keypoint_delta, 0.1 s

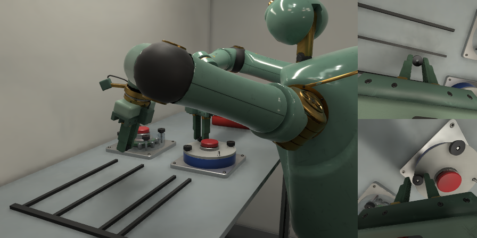R 67 313 1066, 0 100 0, 53 0 -85, 31. L -132 276 871, -28 95 14, 46 0 89, 22. Base. Camera 1195, 0 24 97, 100 0 0

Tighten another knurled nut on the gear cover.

R500499500484501484517501517 L500500500490499480510499520 B500500500
